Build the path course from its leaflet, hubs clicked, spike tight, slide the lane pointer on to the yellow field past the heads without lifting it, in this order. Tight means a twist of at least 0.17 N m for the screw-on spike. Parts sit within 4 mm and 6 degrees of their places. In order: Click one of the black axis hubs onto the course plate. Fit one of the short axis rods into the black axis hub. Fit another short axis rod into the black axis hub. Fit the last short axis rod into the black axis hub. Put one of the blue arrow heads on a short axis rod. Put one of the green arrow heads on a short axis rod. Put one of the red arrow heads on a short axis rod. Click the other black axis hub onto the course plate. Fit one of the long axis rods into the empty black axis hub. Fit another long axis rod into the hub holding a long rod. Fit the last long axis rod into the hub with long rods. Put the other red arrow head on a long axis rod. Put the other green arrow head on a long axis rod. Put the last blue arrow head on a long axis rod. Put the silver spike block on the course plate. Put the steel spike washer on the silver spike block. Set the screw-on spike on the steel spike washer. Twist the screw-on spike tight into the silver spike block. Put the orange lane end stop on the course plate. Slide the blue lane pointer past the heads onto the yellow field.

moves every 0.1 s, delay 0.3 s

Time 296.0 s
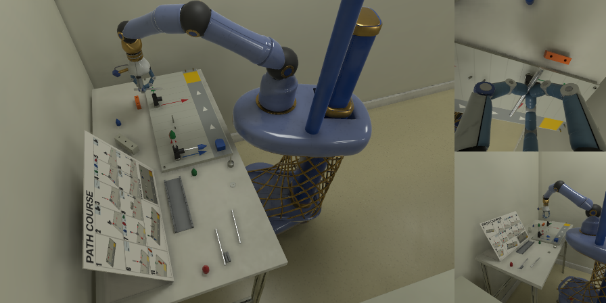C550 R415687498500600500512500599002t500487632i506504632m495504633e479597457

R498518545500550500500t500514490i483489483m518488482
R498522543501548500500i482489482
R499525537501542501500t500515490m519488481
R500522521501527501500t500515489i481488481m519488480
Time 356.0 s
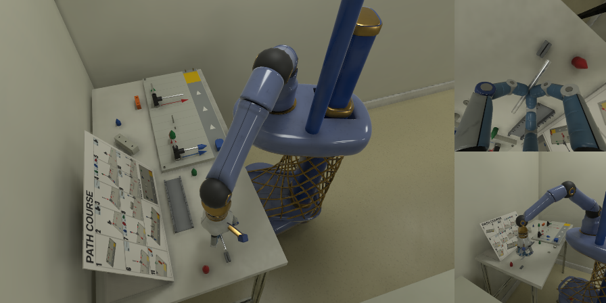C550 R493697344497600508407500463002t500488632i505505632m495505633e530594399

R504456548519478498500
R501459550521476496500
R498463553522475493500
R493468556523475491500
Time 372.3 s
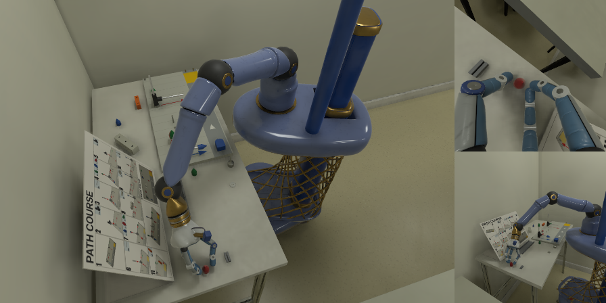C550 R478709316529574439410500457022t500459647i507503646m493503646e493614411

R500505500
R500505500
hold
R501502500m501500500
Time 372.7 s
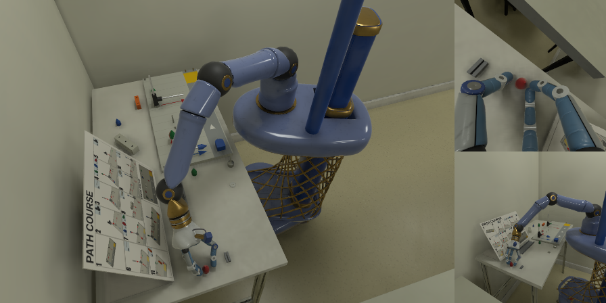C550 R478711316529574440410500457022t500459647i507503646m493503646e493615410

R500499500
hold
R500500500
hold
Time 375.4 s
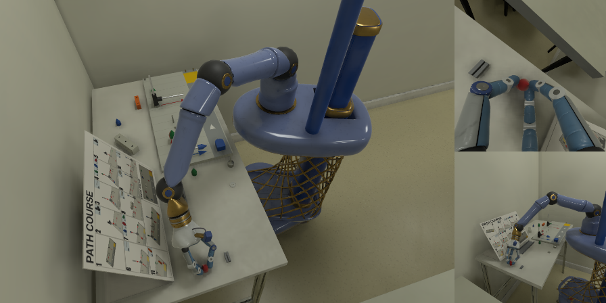C550 R478706317528574439409502460011t500471646i506502647m494502647e493611412

R495457551508524484500t500511496i483492488m516492489
R495459552508527481500i482491488m517492489
R495461554508529479500
R495465556508531478500
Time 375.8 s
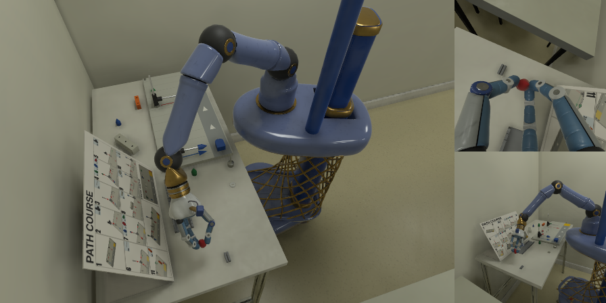C550 R477688334524574438403520486011t500472646i506502647m495501647e497590425

R495470559507534476500
R494475561506536474500
R494479563506537473500
R494483564505538472500
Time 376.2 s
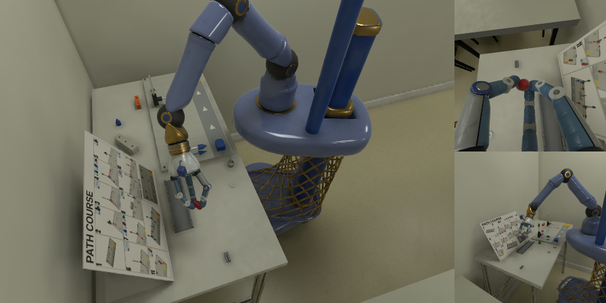C550 R475674357518574435418548531010t500472646i506502647m495501647e506573441

R495487564503540471500
R494491564502541471500
R494494564501541471500
R495496563499540470500
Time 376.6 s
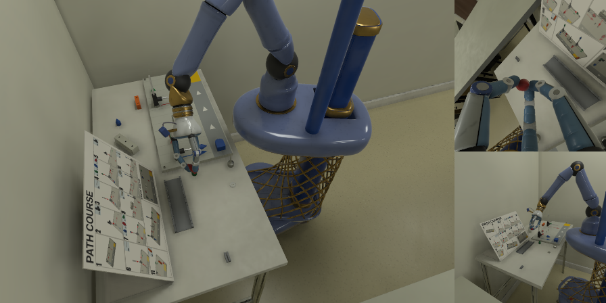C550 R473666384509571430470569566010t500472646i506502647m495501647e517563454

R495498563497540470500
R495500563496541471500
R495501562494540472500
R495502562492540473500
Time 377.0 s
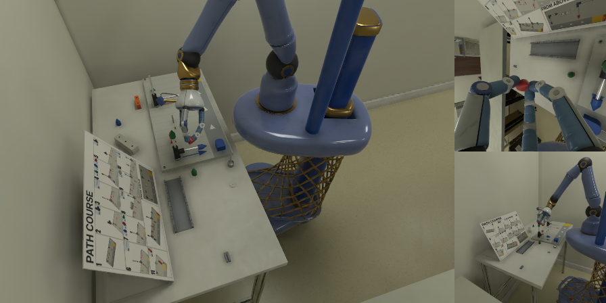C550 R471664410496568427539568561009t500472646i504502647m496501646e525559463

R494505562491540473500t500511496
R495506563490540474500
R495508564488539475500
R495510564486538476500e481507514
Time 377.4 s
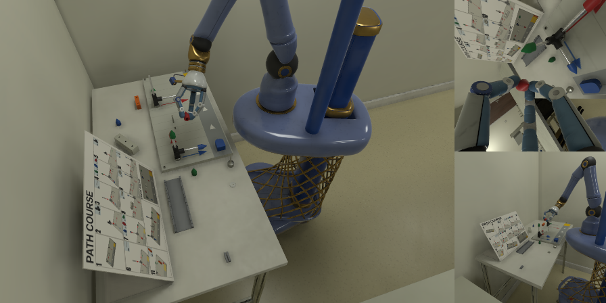C550 R469665436478564426586548516009t500472646i504502647m496501647e527559469

R494513564485537478500e474511517
R494516564485536479500
R494520564485534481500
R494523562485532483500
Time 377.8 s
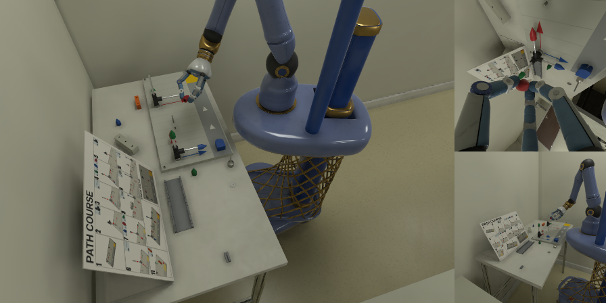C550 R467669463460560431590514459009t500472646i504502647m496501647e520561476

R494527560485530486500
R495529559486528488500
R494532554487524490500
R493532544489520492500
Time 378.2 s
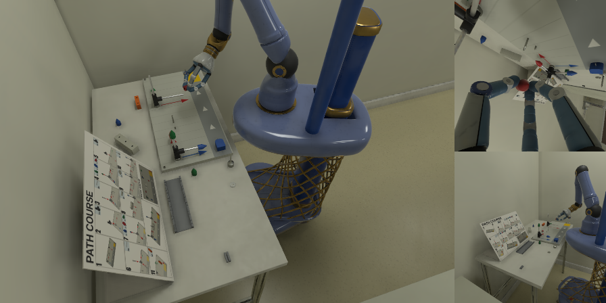C550 R464678488444556440562481424009t500472646i504502647m496501647e507571489

R494526525494513495500
R496517509498506498500
R498509501
R499504500500501500500t500507498i488494493m512495493
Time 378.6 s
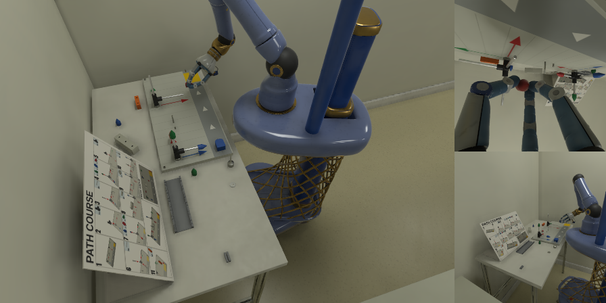C550 R462690506434554447537462415009t500472646i504502647m496501647e498584502

hold
R500500500
hold
hold
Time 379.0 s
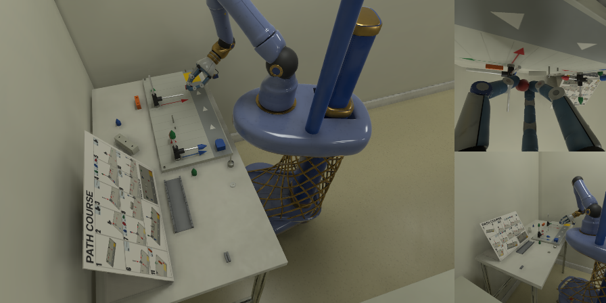C550 R461693506434554448535461415009t500471646i504502647m496502647e497586504

hold
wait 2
R499501500
R499503500501500499500
R499505500501499498500
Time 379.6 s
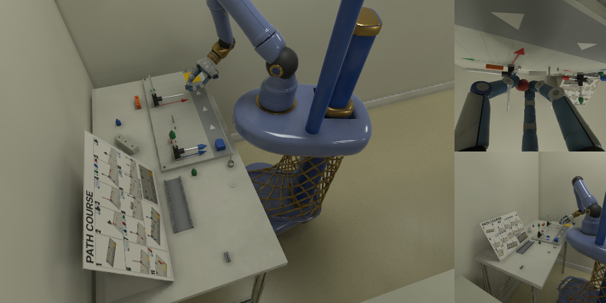C550 R461693506434554449535461415009t500471646i504502647m496502647e497586504

R498505500
R498505500500499499500
R499505500500499499500
R499505500501499498500
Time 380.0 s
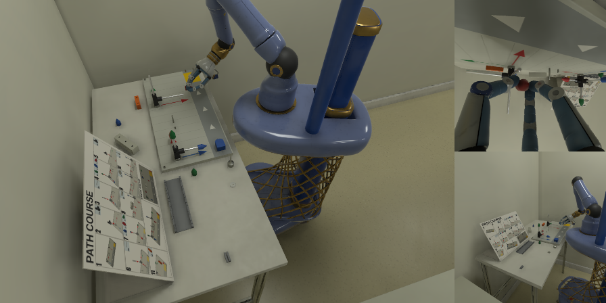C550 R461694506435556448535462415010t500471646i504502647m496502647e496587503

R498505500501499498500
R498505500
R499504500500499499500
R499504500500499499500
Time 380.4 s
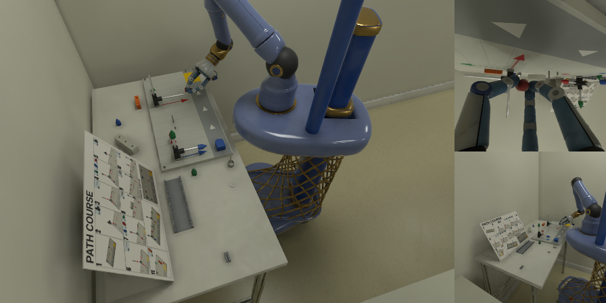C550 R460697506437557448535461415010t500471646i504502647m496501647e494588503

R499505500
R499506500
R500505500
R500505500
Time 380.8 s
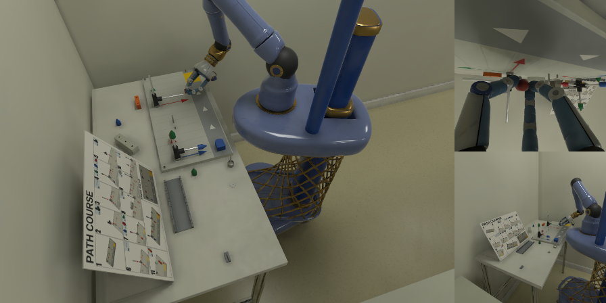C550 R459699506438558447536461415010t500471646i505502647m496501647e493589504

R500505500
R499504500
R498502499
R498500499i488494492
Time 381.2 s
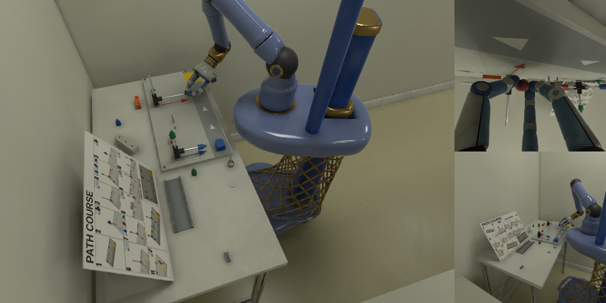C550 R459701506438558447536461415009t500471646i504502647m496502647e492591505

R498500499e497501496
R498500499
R497500499
R497499499
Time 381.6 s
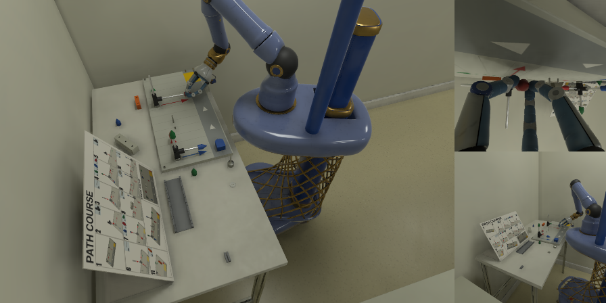C550 R459702506438558447536461415009t500471646i504502647m496501647e491592504

R497499499
hold
R499500500
hold
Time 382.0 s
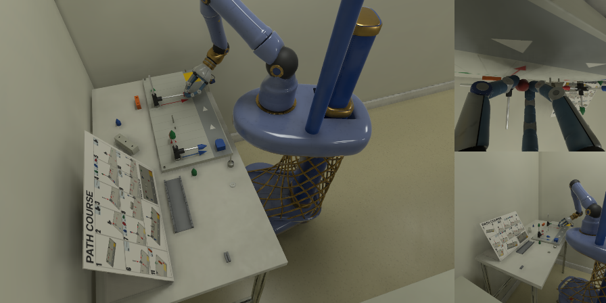C550 R457702506438558447536461415010t500471646i505502647m496501647e491592504

hold
hold
R499500499
R497500499
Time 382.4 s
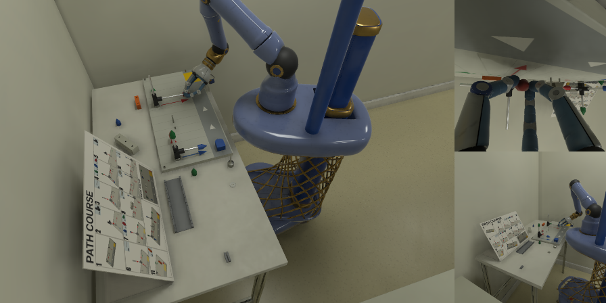C550 R457702506438558447536461415009t500471646i504502647m496502647e491592504

R495500499
R495500499
R496499499
R497499499
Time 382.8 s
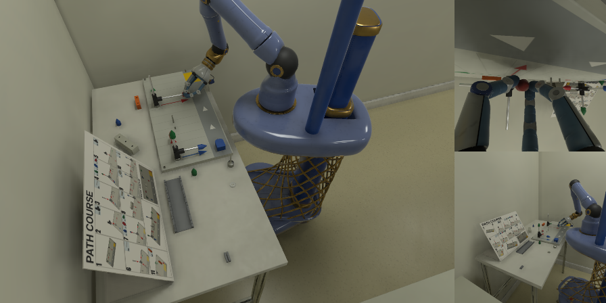C550 R456702505438558447536461415010t500471646i505502647m496501647e490592503

R497500499
hold
R498500499
hold
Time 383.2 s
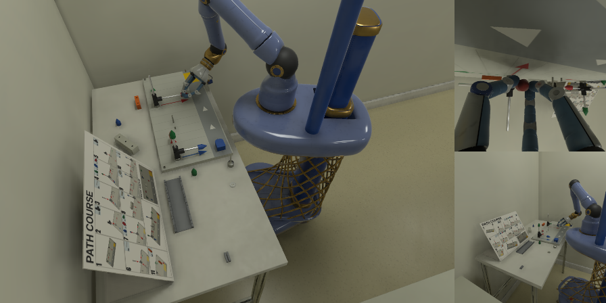C550 R455702505438558447536461415009t500471646i505502647m496502647e490592503

Rt500508497i487493492m512494492
R498500500t500510497i485492491m513493491
Rt500511496i483492489m515492490
Rm515492489
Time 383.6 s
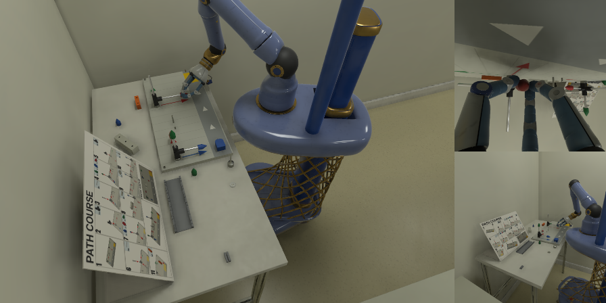C550 R454702505438558447536461415010t500471646i505502647m496502647e490592502

R500500500t500511496
hold
Rm515492490
hold
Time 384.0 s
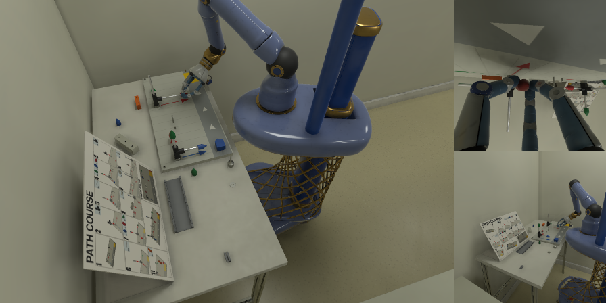C550 R454702505438558447536461415009t500472646i505502647m497502646e490592502

hold
hold
Rt500507498i489494493m510494494
Rt500502500i497498499m502499499
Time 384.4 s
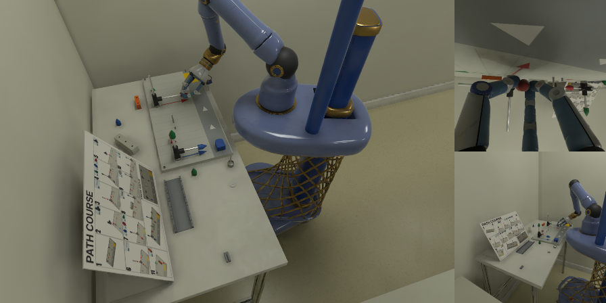C550 R454702505438558447536461415009t500472646i505502647m496501646e490592502

Rt500499500i501500500m499500500
Rt500499500i501501500m498501500
Rt500498499i502501499
Rt500498499i502501499m498501499
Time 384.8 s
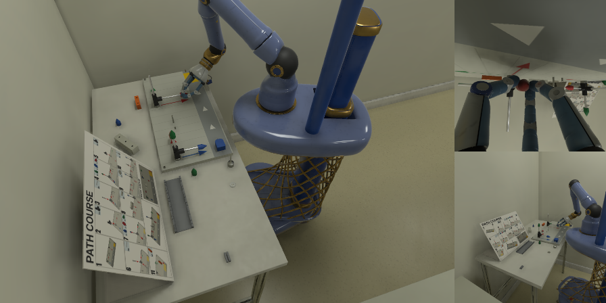C550 R454702505438558447536461415011t500471647i506502648m496502647e490592502

Rt500493500i507504499m492504500
Rt500488500i515510499m483510500
Rt500489501i520512500m479512501
Rt500494500
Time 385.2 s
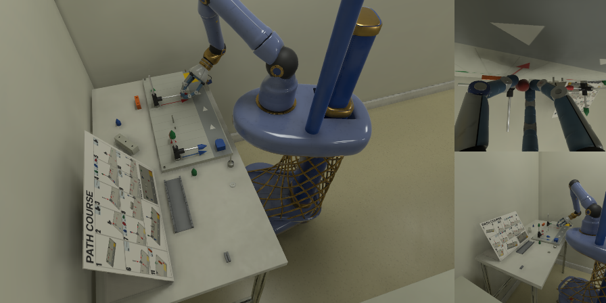C550 R454702505438558447536461415016t500468646i508503647m494503646e490592502

Rt500500501i509506500
Rt500503500m496503500
Rt500504500
Rt500504500
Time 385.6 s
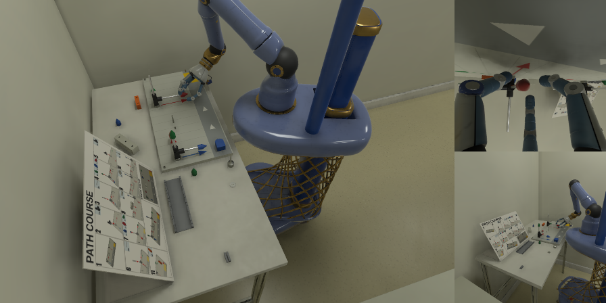C550 R454702505438558447536461415053t500457646i527515647m474515647e490592502

Rt500504500
Rt500504500
Rt500504500
Rt500504500
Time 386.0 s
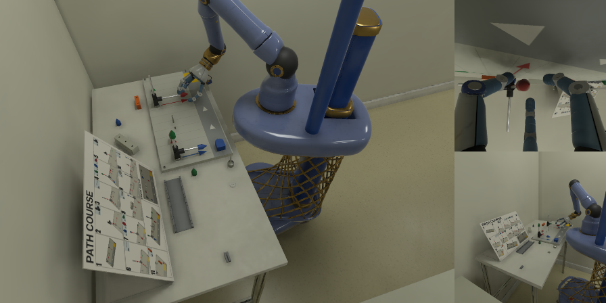C550 R454702505438558447536461415054t500462647i529517647m472517647e490592502

hold
hold
R500499500
R500497502
